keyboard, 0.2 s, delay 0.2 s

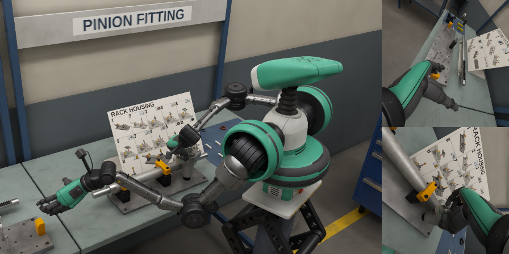R 31 952 1438, 29 90 31, -70 -2 71, 10, tips 18 29 106, 17 66 108, 6 43 74, -10 40 66, -21 39 60. L -390 928 1140, -67 48 57, 49 -30 82, 96, tips 15 12 123, 21 -106 124, 4 -106 125, -13 -107 122, -28 -104 102. Base. Camera 1091, 4 49 87, 100 -8 0

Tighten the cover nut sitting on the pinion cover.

R> x8 index 0 -2 0
